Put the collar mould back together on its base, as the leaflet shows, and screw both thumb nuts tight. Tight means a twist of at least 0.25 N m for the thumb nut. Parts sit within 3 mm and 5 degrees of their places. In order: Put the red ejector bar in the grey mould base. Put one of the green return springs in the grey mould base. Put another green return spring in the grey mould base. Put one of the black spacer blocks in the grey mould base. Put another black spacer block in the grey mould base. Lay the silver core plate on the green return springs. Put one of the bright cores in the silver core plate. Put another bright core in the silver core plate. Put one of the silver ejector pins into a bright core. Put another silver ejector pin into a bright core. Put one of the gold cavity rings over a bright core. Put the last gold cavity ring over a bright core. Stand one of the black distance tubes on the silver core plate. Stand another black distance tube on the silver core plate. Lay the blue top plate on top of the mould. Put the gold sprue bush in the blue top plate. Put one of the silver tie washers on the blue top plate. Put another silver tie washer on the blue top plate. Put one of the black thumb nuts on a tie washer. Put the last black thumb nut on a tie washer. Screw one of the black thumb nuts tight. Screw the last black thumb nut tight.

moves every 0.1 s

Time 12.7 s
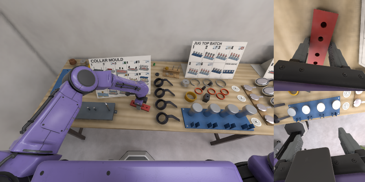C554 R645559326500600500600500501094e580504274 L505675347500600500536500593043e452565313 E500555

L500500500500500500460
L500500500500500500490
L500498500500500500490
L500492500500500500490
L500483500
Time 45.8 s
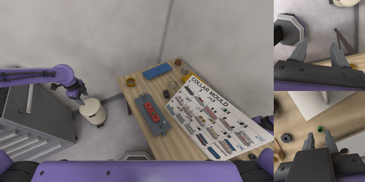C554 R653658295483598495474500597030e619536275 L421633335501600500503500600057e385532275 E500555

hold
hold
R500500500500499500500
R500501500500496500500
R500503500500493500500e504503496
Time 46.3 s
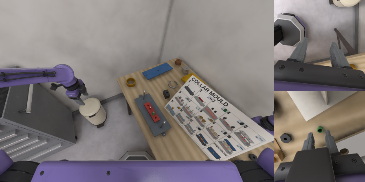C554 R653659296483598495473500596030e619537275 L421633335501600500503500600057e385532275 E500555

R500506500500489500500e506505493
R500508501500485500500e509508490
R500509501500483500500e509508489
R500509501500484500500e509509490
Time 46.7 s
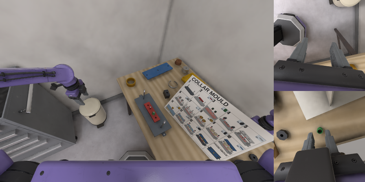C554 R653661296484598493459500591030e622538272 L421633335501600500503500600057e385532275 E500555

R500515500500489500500e511513489
R499521500500494500500e512518490
R499527500e513523490
R500528500e511524493
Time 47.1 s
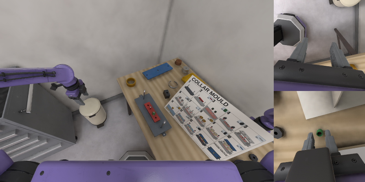C554 R653667296484598491450500586030e626544269 L421633335501600500503500600057e385532275 E500555

R501523500
R501515500
R500508500
hold
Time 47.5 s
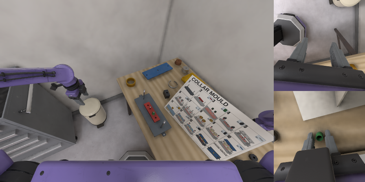C554 R653673296484598491450500586030e627550268 L421633335501600500503500600057e385532275 E500555

hold
hold
R500500500500500500470
hold
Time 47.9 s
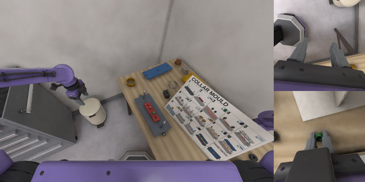C554 R653674296485598491450500586018e628550268 L421633335501600500503500600057e385532275 E500555

hold
hold
R500498500
R500490500
R500480500
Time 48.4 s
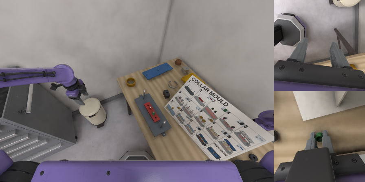C554 R653672296485598491450500586018e627549268 L421633335501600500503500600057e385532275 E500555

R500464500
R499451500
R500440500
R499434499
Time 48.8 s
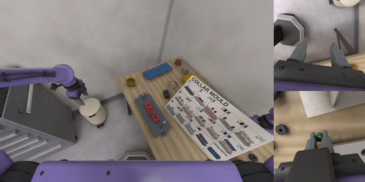C554 R653656296485599492450500586018e624538266 L421633335501600500503500600057e385532275 E500555

R500431499
R500430499
R499430500
R497430501e468461492
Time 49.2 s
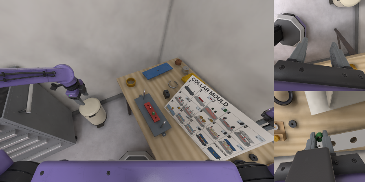C554 R653636296485599492450500586018e616523261 L421633335501600500503500600057e385532275 E500555

R490431504e463462498
R483433507e457463504
R471439513e453466506
R461446517e449469509
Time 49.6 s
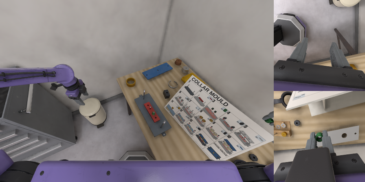C554 R647612298485599492450500587018e603510261 L421633335501600500503500600057e385532275 E500555

R452456521e447474510
R445465524e450478507
R440475526e455483504
R437483526e459486501
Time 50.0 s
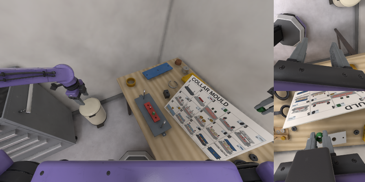C554 R630600306486599491450500587018e586502263 L421633335501600500503500600057e385532275 E500555

R435490526e462489501
R434496526e464492502
R433500526e466494503
R433504525e468496504
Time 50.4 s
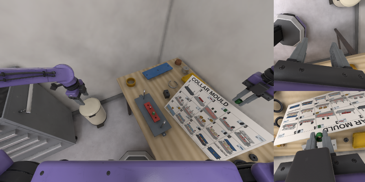C554 R611598313485599491450500587018e573499264 L421633335501600500503500600057e385532275 E500555

R433507524e470498505
R433509523e471500506
R433511522e472501507
R433513521e473503508
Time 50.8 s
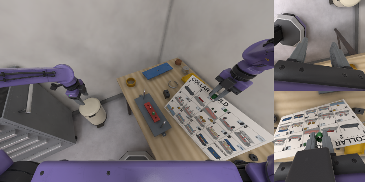C554 R586601322485599491450501586018e563499266 L421633335501600500503500600057e385532275 E500555

R433515520e474504510
R433518519e477506511
R433521518e481506513
R434523518
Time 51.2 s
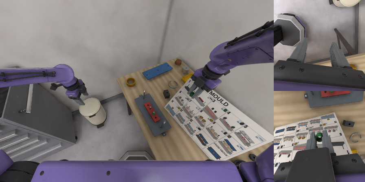C554 R565607328485599491450501586018e555500269 L421633335501600500503500600057e385532275 E500555

R435527517
R437530516
R439535514e489516525
R442540513e495518530
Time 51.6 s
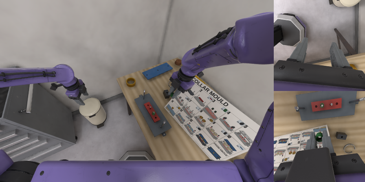C554 R547615332485598491450501586018e548504276 L421633335501600500503500600057e385532275 E500555

R446545512e496522534
R451550511e492527537
R458556509e493532539
R465560507e494537540
